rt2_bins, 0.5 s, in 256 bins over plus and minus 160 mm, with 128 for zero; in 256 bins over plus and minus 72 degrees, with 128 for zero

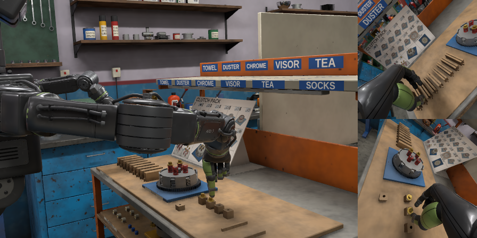R 513 -241 63, 0 1 -100, 50 87 1, 7, tips 15 31 124, 15 63 126, 7 43 74, -10 40 66, -21 39 60. L 448 282 172, -2 -1 -100, -97 25 2, 21, tips 15 -29 125, 24 -65 126, 6 -64 125, -10 -41 66, -21 -39 59. Base. Camera -30 -1052 398, 48 87 -14, 87 -49 -5

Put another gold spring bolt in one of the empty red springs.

0 128 129 116 128 128 128 235 128 128 128 128 128 128 128 128 128 128 128 128 128 128 128 128 128 128 128 128 128 199 128 128 128 128 128 128 128 128 128 128 128 128 128 128 128 128 128 128
